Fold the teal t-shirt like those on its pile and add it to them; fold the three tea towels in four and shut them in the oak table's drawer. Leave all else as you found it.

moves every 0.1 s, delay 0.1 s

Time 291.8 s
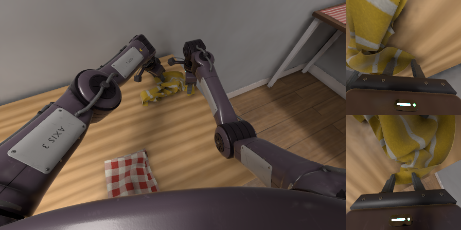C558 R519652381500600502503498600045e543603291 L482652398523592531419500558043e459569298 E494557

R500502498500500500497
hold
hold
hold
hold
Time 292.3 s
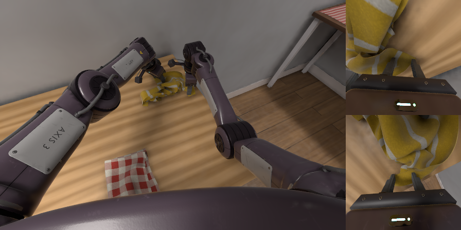C558 R519653381500600502503498600042e543604291 L482652398523592532419500558043e458568299 E494557

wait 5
R499499498
hold
hold
hold
L499499495
R500500499 L500500494
R500502499 L500501494
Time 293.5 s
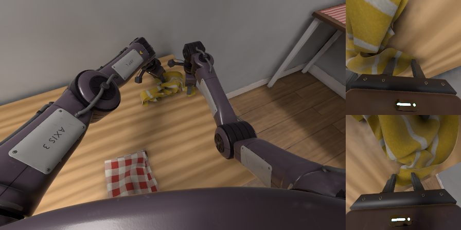C558 R519653380500600502503498600042e543604291 L482653398523592532419500558043e458569299 E494557

L500501494
R500502498 L500502495
R500503499
R500503499 L500503495
hold
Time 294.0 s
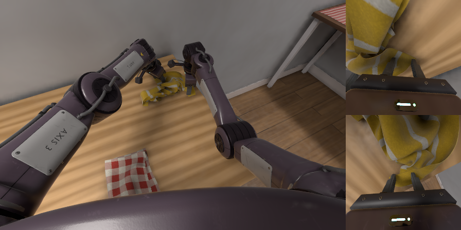C558 R519653381500600503503498600042e543604292 L482653399523592532419500558043e458570299 E494557

R500504498
hold
R500504498499500500496 L500504495500500500494
hold
hold
hold
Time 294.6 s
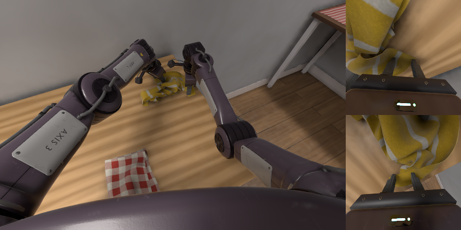C558 R519653381500600503503497600042e543604293 L482653399523592533419499558043e458570299 E494557

hold
R500503498
R500503498499500499496 L500504495499500500496
hold
R500504498499500500500
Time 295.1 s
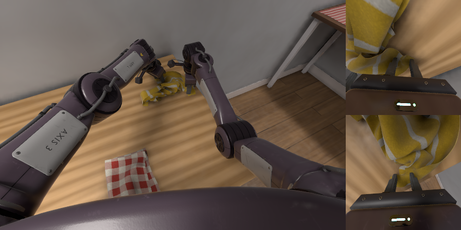C558 R519653381500600503503497600034e543603293 L482653399523592532419500558034e458570299 E494557

hold
R500503498499500500495 L500503495500500500495
L500504495
hold
R500504498
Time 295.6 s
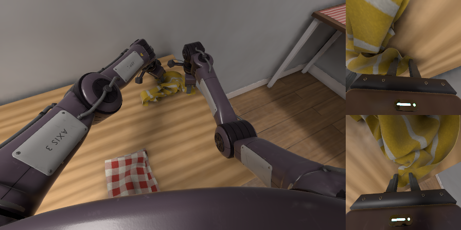C558 R519653381500600503504497600029e543603293 L482653399523592532419500558029e458570299 E494557

R500504498499500500495 L500504495499501500496
hold
hold
R500503497
R500503497499499500496 L500504495500500500495
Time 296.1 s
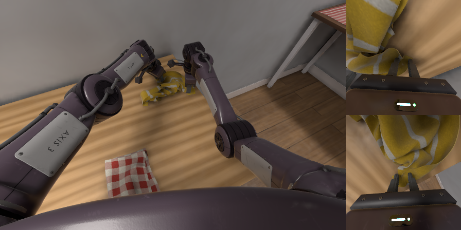C558 R519653381500600503504497600025e543603293 L482653399523592532419500559025e459570299 E494557

R500504498
L500504494
hold
R500504498499500499495 L500504494499500500496
hold
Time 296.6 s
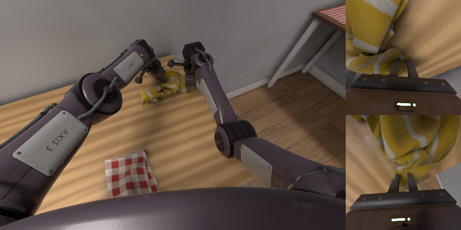C558 R519653382500600502503498600017e543603293 L482653399523592532419499559016e458570299 E494557

L500504495
hold
R500504497500500500495 L500504495500500500495
hold
R500504497499500500500
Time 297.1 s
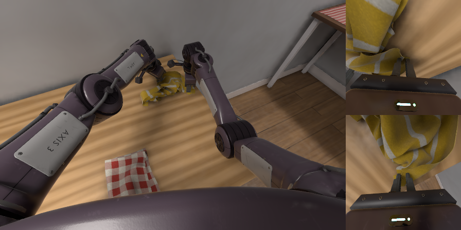C558 R519653381500600503503497600013e543604292 L482653399523592532419499559012e459570299 E494557

R500505498
R500505498499500500496 L500504494499500500497
L500504494499500500497
hold
R500504497 L500505495
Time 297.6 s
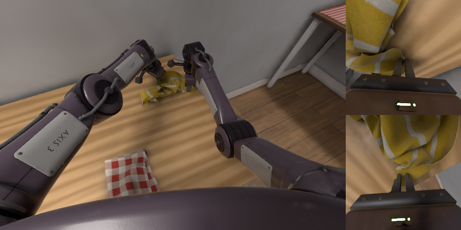C558 R519653382500600503503497600011e543603293 L482653399523592532419499559008e459570299 E494557

R500504497499500500496 L500505495499500500497
hold
hold
R500505498 L500504493
hold
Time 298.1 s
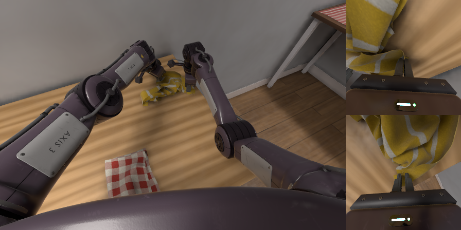C558 R519653382500600503504497600009e543603293 L482653399523592532419499559003e459571299 E494557

L500505494
hold
R500504497
hold
R500505498
hold
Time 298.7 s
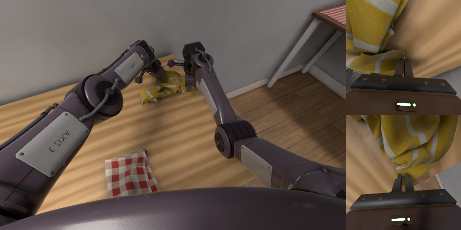C558 R519653382500600503504497600009e543603293 L482653399523592532419499559003e459571299 E494557

hold
hold
hold
R500504497
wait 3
R500505498
hold
L500504494
R500504498
L501505494
hold
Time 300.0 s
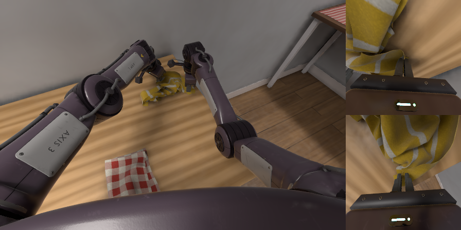C558 R519653382500600503504497600009e543603293 L482653399523592532419499559003e459571299 E494557

hold
hold
hold
hold
hold
hold
L500504494
hold
L500505494
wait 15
L500504494
hold
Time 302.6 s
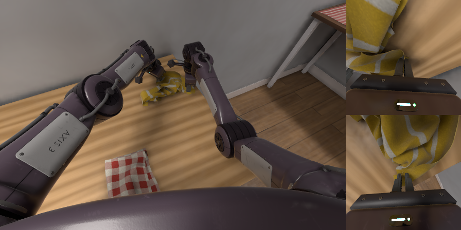C558 R519653382500600503504497600009e543603293 L482653399523592532419499559003e459571299 E494557

L500505494
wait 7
R500502498 L500501494
R500497497 L500497493500500500500
R499490497 L499490491e496489504
R498482497 L498481488e487483506
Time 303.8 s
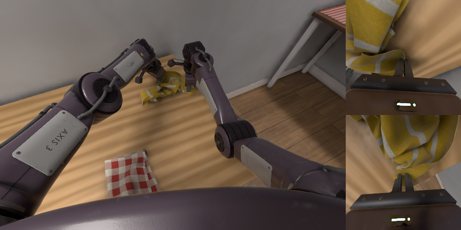C558 R519652381500600502504498600004e543604292 L483652398523592532419500559003e458567299 E494557

R498475497501503501495 L496475484499501500500e470478508
R497473496502506502500 L496471482498504501500e464475507
R496474495503508502500 L495471481498505501500e468480503
R497475495504509502500 L495474480498505501500e473483499
R497475495503509503500 L495476480498506501500
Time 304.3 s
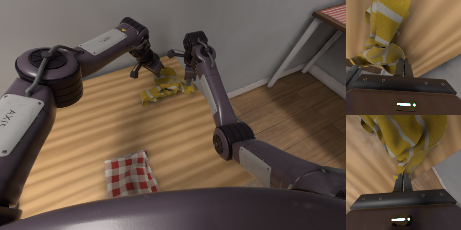C558 R518640379498600505511495599004e542604290 L481640392523593530422499562003e441557301 E494557

R497477494503508503500 L494477480498506501500
R497480493503508502500 L493480481498504500500
R496483493502507502500 L494483483498504500500
R497488495502505501500 L496489487499503501500
R499494497501503501500 L498493491
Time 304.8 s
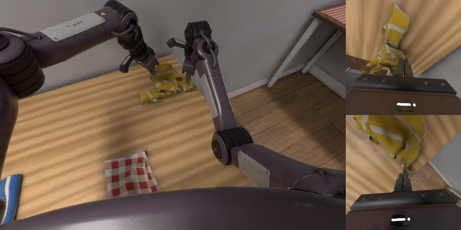C558 R516629377494599512527491596002e541606288 L478628383524594525428500569003e427548300 E494557

R500497498 L499497495499501500500
hold
hold
hold
hold
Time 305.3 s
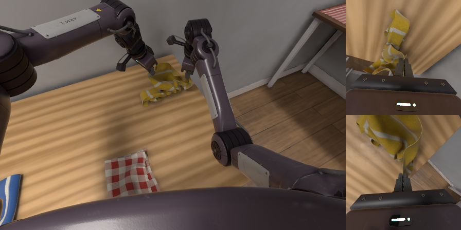C558 R515627376493599512529490595002e541607288 L477626381524594524429500570003e425547299 E494557

hold
hold
L500500497
hold
L499499498
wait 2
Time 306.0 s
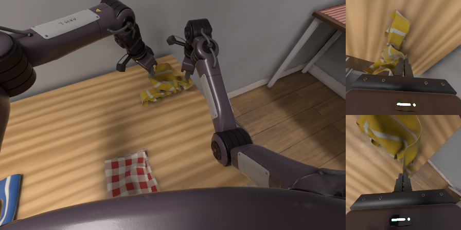C558 R515627376493599512529490595002e541607288 L477626380524594523429501570003e425547299 E494557

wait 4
Re504498504
hold
Re506496506
hold
Re506493508
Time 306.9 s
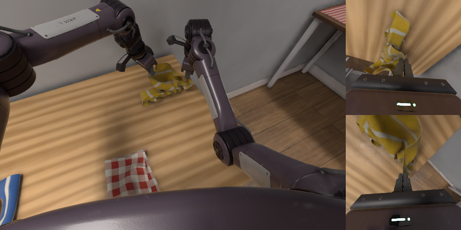C558 R515627376493599512529490595002e544606289 L477626380524594524429501570003e425547299 E494557

hold
Re504491510
Re503489511
R501499499e502489511
Re500489510
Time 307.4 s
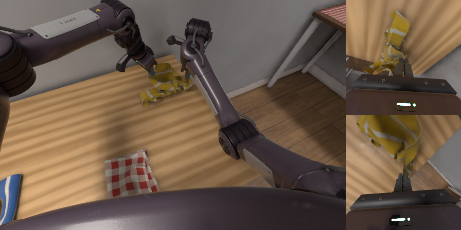C558 R516627376493599512529490595002e547603293 L477626380524594524429501570003e425547299 E494557

Re500488511
Re499487511
Re498488509
hold
hold
